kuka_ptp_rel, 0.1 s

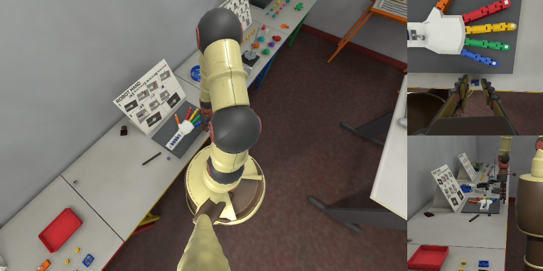R joints 41 9 51 110 1 9 -50, 302 -238 52, 0 0 -100, 14 -99 0, 33. Torso joints 255. Camera 13 142 973, 26 -31 -91, -77 -64 0

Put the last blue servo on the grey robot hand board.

PTP_REL {A1 -0.01, A2 0.28, A3 0.17, A4 -0.19, A5 0.00, A6 -0.26, A7 0.01}
